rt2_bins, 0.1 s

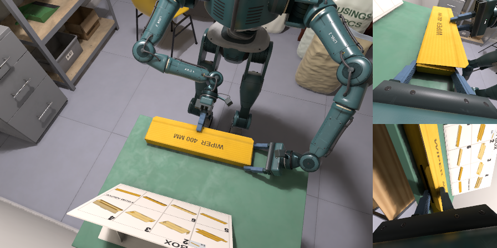R 477 -22 38, 91 0 -42, 42 3 91, 25. L 524 197 16, 1 -87 -50, -100 -1 -1, 84. Base. Camera 906 110 871, -45 -20 -87, -34 94 -4

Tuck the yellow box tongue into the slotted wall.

0 127 128 127 128 135 128 187 128 128 128 128 128 128 63 128 128 128
